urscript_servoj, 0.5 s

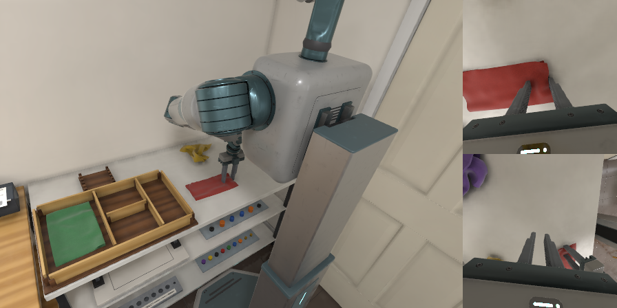R joints 59 45 -79 80 84 -81 -37, 578 -325 121, -22 13 -97, -91 33 25, 22. L joints 65 -9 -121 75 70 -61 -87, 446 -141 3, 0 2 -100, -7 -100 -2, 46. Torso joints 928. Base. Camera -319 550 855, 62 -56 -56, -60 -79 12
servoj([1.0317, 0.7883, -1.3861, 1.4018, 1.4689, -1.4183, -0.6389]) # right
rq_move(211) # right
servoj([1.1376, -0.1641, -2.1125, 1.3069, 1.2186, -1.0657, -1.5251]) # left
rq_move(163) # left
set_torso([0.928])
set_base([0.000, 0.000, 0.0000])

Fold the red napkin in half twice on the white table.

servoj([1.0323, 0.7879, -1.3861, 1.4009, 1.4693, -1.4193, -0.6392]) # right
servoj([1.1356, -0.1552, -2.1157, 1.3105, 1.2173, -1.0640, -1.5278]) # left
rq_move(181) # left
set_base([0.000, 0.000, 0.0003])
